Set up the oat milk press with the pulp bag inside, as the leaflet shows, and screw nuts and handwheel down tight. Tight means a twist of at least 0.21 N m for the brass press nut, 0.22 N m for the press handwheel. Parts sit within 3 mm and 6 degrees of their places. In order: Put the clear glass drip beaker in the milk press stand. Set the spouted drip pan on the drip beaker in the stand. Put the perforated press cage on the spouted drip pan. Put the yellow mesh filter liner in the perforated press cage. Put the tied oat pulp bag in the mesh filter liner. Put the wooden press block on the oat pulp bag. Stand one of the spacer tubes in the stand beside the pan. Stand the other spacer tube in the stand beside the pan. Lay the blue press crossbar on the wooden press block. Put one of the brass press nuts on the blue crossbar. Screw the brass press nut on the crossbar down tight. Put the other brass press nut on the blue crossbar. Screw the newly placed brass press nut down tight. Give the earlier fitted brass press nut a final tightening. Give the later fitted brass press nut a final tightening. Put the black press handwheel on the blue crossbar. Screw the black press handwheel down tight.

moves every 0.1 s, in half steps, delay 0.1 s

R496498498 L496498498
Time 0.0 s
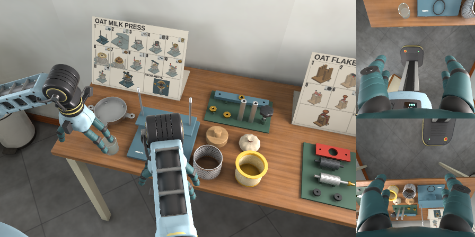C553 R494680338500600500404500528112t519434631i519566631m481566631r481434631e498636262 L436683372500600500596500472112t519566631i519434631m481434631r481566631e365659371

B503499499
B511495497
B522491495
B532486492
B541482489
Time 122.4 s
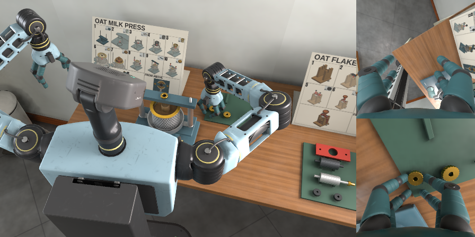C553 R532763459500600500580500439024t519479630i519520630m481514629r481485629e571686397 L388702453500600500570500571083t518550631i519450631m481450631r481550631e341675399

R501482497i500492498m500496499
R498462497500496500500
R485438498500474500500
R466416497500444500500e493462507
R441398499500406500500
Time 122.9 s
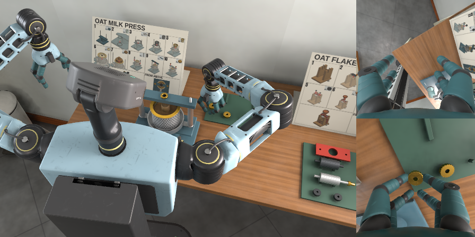C553 R529755459500600500586500450024t519480631i519520631m481511628r481489629e571683397 L388702452500600500570500571083t518550631i519450631m481450631r481550631e341675399

R420386500500378500500
R409386501500360500500
R408388502500354500500
R411396500500352500500
R415402498500350500500
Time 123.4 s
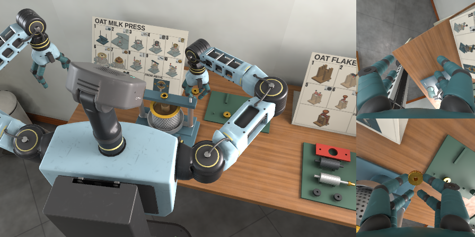C553 R512732460500600501592500540024t519480631i519520631m481511628r481489629e564674403 L388702453500600500570500571083t518550631i519450631m481450631r481550631e341675399

R415406495500350500500e446464535
R413408492498350501500e442464535
R410408491498350501500e436464534
R408410488500350500500
R403412479500350500500
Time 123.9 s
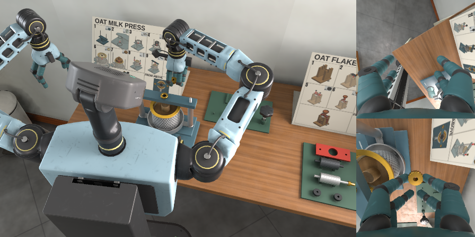C553 R494713459500600500508500600024t519480631i519520631m481511628r481489629e553667410 L388702453500600500570500571083t518550631i519450631m481450631r481550631e341675399

R398418471500352500500
R392434458500358500500
R390454450500372500500
R406476450500404500500
R431490460499438503500
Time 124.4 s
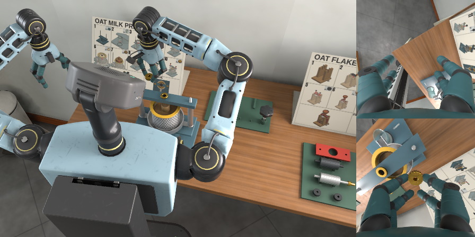C553 R472701451501600500423500564024t519480631i519520631m481511628r481489629e537663415 L388702452500600500570500571083t518550631i519450631m481450631r481550631e341675399

R463498474499468503500
hold
hold
hold
hold
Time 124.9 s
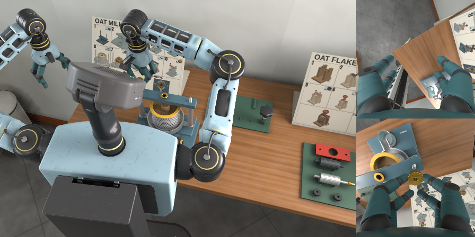C553 R467701448500600500415500553024t519480631i519520631m481511628r481489629e535663416 L388702453500600500570500571083t518550631i519450631m481450631r481550631e341675399

hold
R500500496
R499500491
R497502488
R498502485
